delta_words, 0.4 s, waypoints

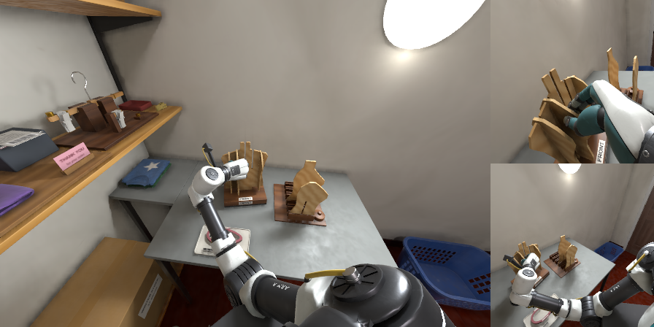R -26 434 567, -5 53 85, 98 -15 15, 1, tips 15 38 124, 21 55 126, 4 53 125, -13 51 122, -27 51 109. Base. Head -33 36. Camera 696, 1 61 79, 100 -1 0

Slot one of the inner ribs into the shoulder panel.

R right 1 down 4 away 1 tipaway 0 close 1t499504499i500497499m500498499r500499500l500500500
